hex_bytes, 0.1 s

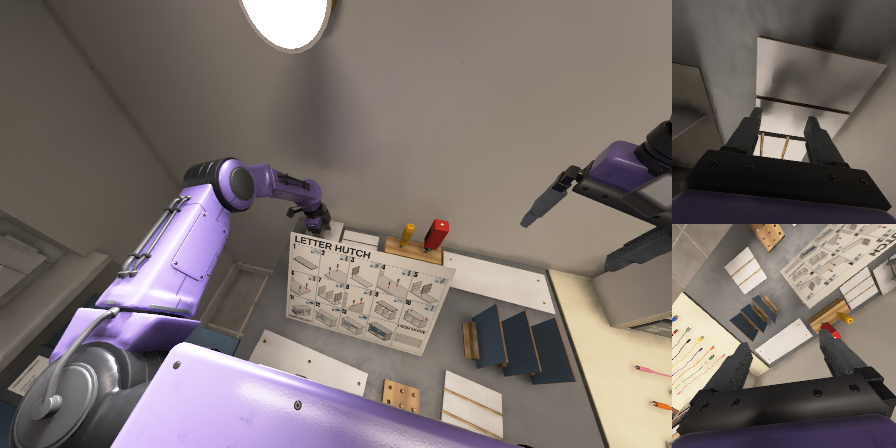R 333 261 180, 0 100 0, -72 0 69, 94. L -45 703 498, 23 97 -7, 26 1 96, 60. Base. Head 14 52. Camera 749, 0 79 61, 100 0 0

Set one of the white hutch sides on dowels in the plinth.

8008008008008008000007EE81C8258008008005BC800800800800800
